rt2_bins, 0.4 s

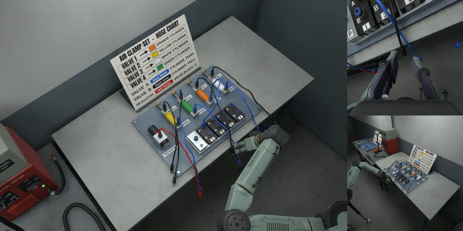R 660 133 905, 33 29 -90, 0 -95 -31, 31. Base. Camera 185 543 2236, 48 -12 -87, -32 -95 -5

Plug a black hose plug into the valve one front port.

0 139 126 120 131 140 170 209 128 128 128
